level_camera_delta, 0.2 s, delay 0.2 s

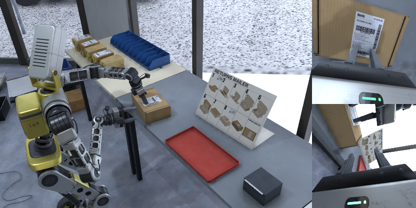R -196 1038 1431, 91 9 40, 8 -100 4, 60. L -141 1053 1578, 28 95 11, 39 0 -92, 34. Base. Camera 1948, -4 57 82, 100 7 0

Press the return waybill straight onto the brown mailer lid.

R500501500 L496479499500500501500 B500500500
